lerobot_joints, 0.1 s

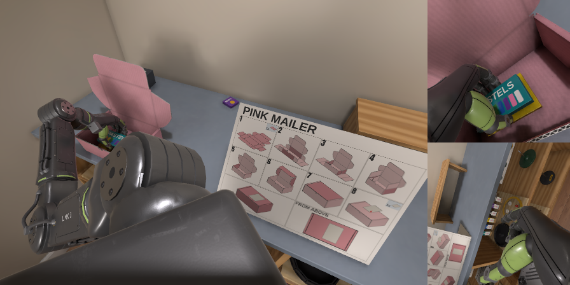R joints -40 44 37 116 113 -60 43, 315 -315 131, 11 99 -13, 83 -16 -53, 72, tips 15 -12 123, 15 106 123, 6 44 75, -10 41 66, -21 39 59. L joints -45 18 98 88 70 -80 -43, -71 675 38, 0 0 -100, -76 -64 0, 52, tips 16 -13 124, 20 -79 125, 4 -79 125, -12 -79 122, -27 -83 110. Torso joints 351. Base. Head 66 48. Camera 49 72 578, 27 61 -74, 91 -41 0
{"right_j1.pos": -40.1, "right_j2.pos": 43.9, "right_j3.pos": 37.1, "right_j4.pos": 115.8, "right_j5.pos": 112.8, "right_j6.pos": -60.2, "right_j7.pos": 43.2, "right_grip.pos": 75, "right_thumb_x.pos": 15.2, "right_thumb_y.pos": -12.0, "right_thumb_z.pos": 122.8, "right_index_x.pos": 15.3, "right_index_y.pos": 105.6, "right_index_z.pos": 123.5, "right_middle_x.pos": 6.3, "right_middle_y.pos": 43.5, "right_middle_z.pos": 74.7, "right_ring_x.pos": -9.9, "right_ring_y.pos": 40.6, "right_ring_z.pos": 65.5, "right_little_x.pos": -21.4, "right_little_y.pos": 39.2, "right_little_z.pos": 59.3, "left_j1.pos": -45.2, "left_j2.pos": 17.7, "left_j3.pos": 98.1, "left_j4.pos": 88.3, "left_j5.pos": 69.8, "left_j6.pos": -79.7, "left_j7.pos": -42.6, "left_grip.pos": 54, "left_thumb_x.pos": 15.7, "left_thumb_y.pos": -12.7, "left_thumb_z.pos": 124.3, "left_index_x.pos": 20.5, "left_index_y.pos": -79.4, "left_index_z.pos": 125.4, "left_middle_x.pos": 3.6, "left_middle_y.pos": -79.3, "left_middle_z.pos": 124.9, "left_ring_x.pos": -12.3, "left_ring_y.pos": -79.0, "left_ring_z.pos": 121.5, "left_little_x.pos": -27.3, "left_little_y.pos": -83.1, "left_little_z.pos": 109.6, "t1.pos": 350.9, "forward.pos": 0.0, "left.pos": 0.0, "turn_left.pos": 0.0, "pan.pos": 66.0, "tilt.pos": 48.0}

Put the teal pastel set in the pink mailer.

{"right_j1.pos": -40.1, "right_j2.pos": 43.9, "right_j3.pos": 37.1, "right_j4.pos": 115.8, "right_j5.pos": 112.8, "right_j6.pos": -60.2, "right_j7.pos": 43.2, "right_grip.pos": 75, "right_thumb_x.pos": 15.5, "right_thumb_y.pos": -12.2, "right_thumb_z.pos": 122.7, "right_index_x.pos": 15.6, "right_index_y.pos": 105.1, "right_index_z.pos": 124.2, "right_middle_x.pos": 6.3, "right_middle_y.pos": 43.7, "right_middle_z.pos": 75.5, "right_ring_x.pos": -10.0, "right_ring_y.pos": 40.6, "right_ring_z.pos": 65.3, "right_little_x.pos": -21.1, "right_little_y.pos": 39.3, "right_little_z.pos": 59.1, "left_j1.pos": -44.7, "left_j2.pos": 17.5, "left_j3.pos": 97.7, "left_j4.pos": 87.9, "left_j5.pos": 69.5, "left_j6.pos": -79.1, "left_j7.pos": -43.3, "left_grip.pos": 38, "left_thumb_x.pos": 17.8, "left_thumb_y.pos": -53.8, "left_thumb_z.pos": 112.2, "left_index_x.pos": 20.0, "left_index_y.pos": -55.1, "left_index_z.pos": 120.4, "left_middle_x.pos": 4.1, "left_middle_y.pos": -65.6, "left_middle_z.pos": 121.2, "left_ring_x.pos": -11.9, "left_ring_y.pos": -72.5, "left_ring_z.pos": 120.6, "left_little_x.pos": -27.4, "left_little_y.pos": -83.1, "left_little_z.pos": 109.6, "t1.pos": 350.9, "forward.pos": 0.1, "left.pos": -0.1, "turn_left.pos": 0.0, "pan.pos": 66.0, "tilt.pos": 48.0}
